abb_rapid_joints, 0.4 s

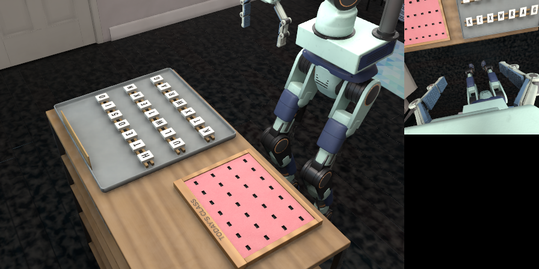R joints 22 2 26 113 -1 66 4, 406 22 327, 0 0 -100, 0 -100 0, 138. Torso joints 405. Base. Camera 1247 838 957, -45 -60 -66, -79 61 -1
MoveAbsJ [21.9,1.6,25.7,112.6,-0.7,66.0,4.1], vmax, fine, tool0;
g_MoveTo 138.0;
Set_torso [405.0];
Set_base [0.0,0.0,0.0];

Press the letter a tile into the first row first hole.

MoveAbsJ [21.8,2.3,25.8,112.1,-1.1,66.0,4.4], vmax, fine, tool0;
Set_base [10.3,0.5,-0.4];
